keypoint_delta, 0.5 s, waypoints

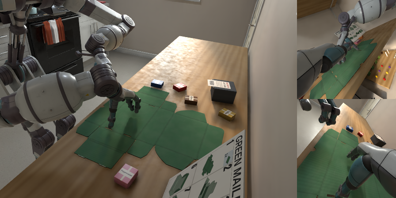R -71 536 727, 1 100 2, 58 -2 81, 119, tips 22 -14 152, 30 130 154, 6 130 154. L -171 504 920, 24 90 -38, -47 44 76, 0, tips 83 -118 99, 33 -101 130, 7 -105 138. Base. Camera 1416, 4 52 85, 100 -7 0

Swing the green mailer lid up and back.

R500500501t500500500i500500500m500500501 L662442478504506531510510535i500501501m500500500 B500500500
